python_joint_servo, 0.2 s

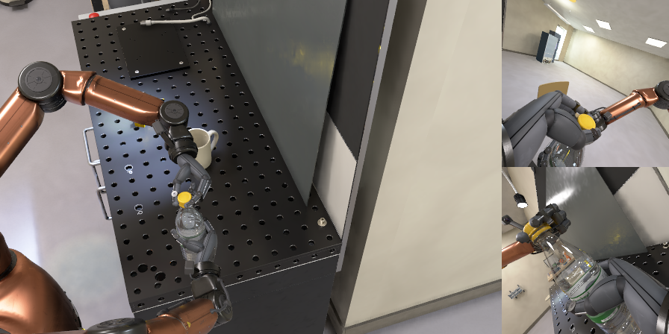R joints 18 60 20 95 -108 -57 119, 490 52 174, -49 87 1, 87 49 1, 40, tips 13 11 105, 17 65 105, 3 62 106, -11 65 103. L joints 39 54 57 87 18 54 -18, 494 25 285, -58 -76 -29, -79 61 0, 10, tips 12 -20 103, 14 -45 103, 5 -40 53, -8 -35 48. Torso joints 130. Camera 398 -736 1260, 20 63 -75, 95 -31 0
right.servo_j([0.313, 1.045, 0.353, 1.655, -1.888, -1.003, 2.083])
right.gripper.move(0.040)
right.move_thumb(0.013, 0.011, 0.105)
right.move_index(0.017, 0.065, 0.105)
right.move_middle(0.003, 0.062, 0.106)
right.move_ring(-0.011, 0.065, 0.103)
left.servo_j([0.681, 0.935, 1.003, 1.526, 0.305, 0.934, -0.310])
left.gripper.move(0.010)
left.move_thumb(0.012, -0.020, 0.103)
left.move_index(0.014, -0.045, 0.103)
left.move_middle(0.005, -0.040, 0.053)
left.move_ring(-0.008, -0.035, 0.048)
torso.move(0.130)

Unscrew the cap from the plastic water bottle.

right.servo_j([0.373, 1.009, 0.416, 1.799, -1.682, -0.877, 1.875])
right.gripper.move(0.026)
right.move_thumb(0.016, 0.041, 0.101)
right.move_index(0.017, 0.043, 0.101)
right.move_middle(0.004, 0.051, 0.102)
right.move_ring(-0.010, 0.058, 0.101)
left.servo_j([0.838, 0.851, 1.102, 1.804, 0.434, 0.534, -0.362])
left.gripper.move(0.000)
left.move_thumb(0.016, -0.052, 0.090)
left.move_index(0.018, -0.022, 0.090)
left.move_middle(0.005, -0.039, 0.054)
left.move_ring(-0.008, -0.036, 0.047)
